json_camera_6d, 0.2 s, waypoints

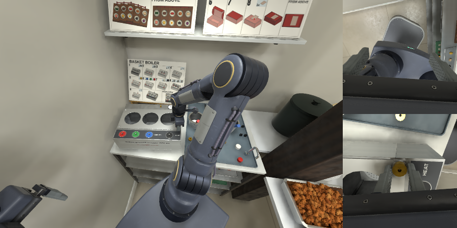R 40 78 744, 1 67 75, 9 74 -66, 28. L -312 258 283, 0 67 75, 40 -69 61, 110. Base. Head -47 48. Camera 764, 0 -67 -74
{"right": {"position": [0.040, 0.078, 0.744], "rotation": [0.996, -0.074, 0.054, 0.092, 0.742, -0.665], "gripper": 0.028}, "left": {"position": [-0.312, 0.258, 0.283], "rotation": [-0.919, -0.296, 0.262, 0.395, -0.685, 0.612], "gripper": 0.110}, "base": [0.000, 0.000, 0.000], "head": [-0.819, 0.839]}

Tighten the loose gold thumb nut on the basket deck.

{"right": {"position": [0.039, 0.077, 0.744], "rotation": [1.000, 0.009, -0.009, -0.013, 0.744, -0.668], "gripper": 0.038}, "left": {"position": [-0.312, 0.258, 0.283], "rotation": [-0.919, -0.296, 0.262, 0.395, -0.686, 0.611], "gripper": 0.110}, "base": [0.000, 0.000, 0.000], "head": [-0.819, 0.839]}
